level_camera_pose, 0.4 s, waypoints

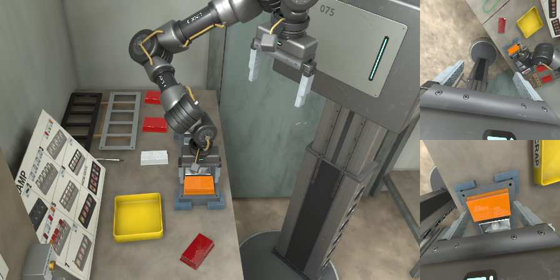R 17 888 822, 1 100 0, -100 1 -7, 99. L 161 426 657, 0 100 0, -70 0 71, 110. Base. Camera 967, 4 66 75, 100 -6 0
R504722455501600500400501493099 L540607414500600500430500571110 B500500500

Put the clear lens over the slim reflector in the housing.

R497719463500600500400500492102 B500500501
